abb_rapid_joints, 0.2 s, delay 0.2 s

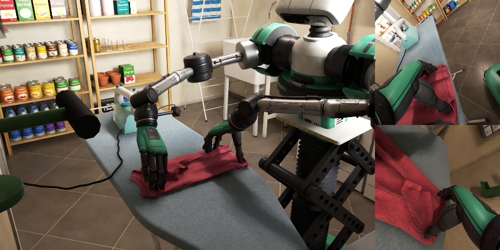R joints 88 18 -84 54 108 -55 -68, 651 -8 899, 25 2 -97, 2 100 3, 96, tips 15 -12 123, 21 103 125, 4 103 126, -13 104 122, -28 103 103. L joints 99 43 -103 117 92 -41 -8, 396 -13 897, -2 -2 -100, -17 98 -2, 96, tips 15 12 123, 21 -103 125, 4 -106 125, -13 -103 122, -28 -101 104. Torso joints 237. Base. Camera 963 750 1388, -45 -80 -38, -87 50 -2
T_ROB_R: MoveAbsJ [87.9,18.1,-83.6,53.9,108.1,-55.3,-67.6], vmax, fine, tool0;
T_ROB_R: g_MoveTo 96.0;
T_ROB_R: Set_thumb [15.0,-11.7,123.2];
T_ROB_R: Set_index [21.2,102.6,125.2];
T_ROB_R: Set_middle [3.9,103.3,125.6];
T_ROB_R: Set_ring [-12.6,104.4,121.7];
T_ROB_R: Set_little [-28.0,102.9,103.1];
T_ROB_L: MoveAbsJ [99.1,42.9,-102.7,117.3,91.7,-41.5,-8.2], vmax, fine, tool0;
T_ROB_L: g_MoveTo 96.0;
T_ROB_L: Set_thumb [15.4,11.9,123.0];
T_ROB_L: Set_index [21.3,-103.0,125.2];
T_ROB_L: Set_middle [4.5,-106.5,125.3];
T_ROB_L: Set_ring [-12.9,-102.7,121.9];
T_ROB_L: Set_little [-27.6,-100.7,104.3];
Set_torso [236.9];
Set_base [0.0,0.0,0.0];

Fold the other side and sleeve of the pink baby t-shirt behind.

T_ROB_R: MoveAbsJ [87.7,17.9,-83.6,53.6,108.2,-55.3,-67.9], vmax, fine, tool0;
T_ROB_R: Set_thumb [15.5,-11.5,123.5];
T_ROB_R: Set_index [21.2,104.7,124.6];
T_ROB_R: Set_middle [3.9,103.8,125.6];
T_ROB_R: Set_ring [-12.6,105.5,121.4];
T_ROB_R: Set_little [-28.2,102.5,103.5];
T_ROB_L: MoveAbsJ [100.1,42.9,-104.1,117.7,91.3,-40.5,-7.0], vmax, fine, tool0;
T_ROB_L: Set_thumb [15.7,15.4,120.9];
T_ROB_L: Set_index [21.3,-104.6,125.3];
T_ROB_L: Set_middle [4.5,-104.5,125.3];
T_ROB_L: Set_ring [-12.9,-105.7,121.9];
T_ROB_L: Set_little [-27.6,-103.7,102.3];
Set_base [0.2,0.0,0.0];
